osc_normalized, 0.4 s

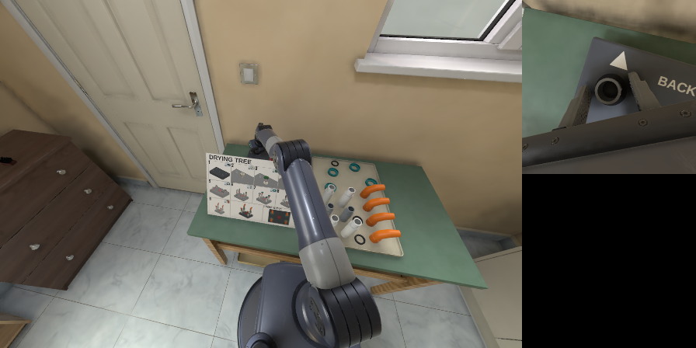R 754 316 74, 41 24 -88, 50 -86 0, 55. Base. Head 10 51. Camera 17 167 769, 63 11 -77, 17 -99 0

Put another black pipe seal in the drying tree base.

[0.001, -0.002, 0.066, 0.000, 0.000, 0.000, -0.02, 0.000, 0.000, 0.000, 0.000, 0.000]
